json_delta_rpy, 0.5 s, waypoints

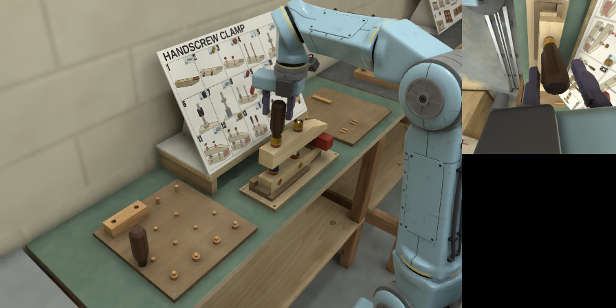R 440 -122 222, -1 0 -100, 97 25 -1, 43. Base. Camera 16 562 665, 53 -63 -57, -76 -65 0

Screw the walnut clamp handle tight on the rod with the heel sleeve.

{"arm": {"position": {"x": 5.9, "y": -0.2, "z": 0.2}, "rotation": {"roll": 0.0, "pitch": 0.0, "yaw": 4.3}, "grip": 0.00}, "base": {"forward": 0.0, "left": 0.1, "turn_left": 0.0}}
